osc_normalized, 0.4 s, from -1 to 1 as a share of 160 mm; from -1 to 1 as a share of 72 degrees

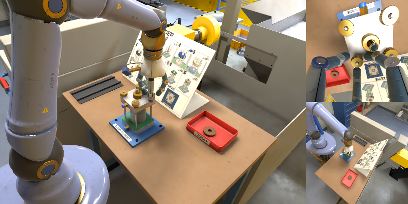R 464 22 163, 0 1 -100, 78 63 0, 35, tips 0 -26 146, 22 13 146, -22 12 147. Base. Camera 1 -407 646, 57 52 -64, 69 -72 3

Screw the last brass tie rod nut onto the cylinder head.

[0.000, 0.000, 0.000, 0.000, 0.000, 0.000, 0.67, 0.000, 0.041, 0.000, -0.033, -0.015, 0.000, 0.036, -0.019, 0.000, 0.000, 0.000, 0.000]
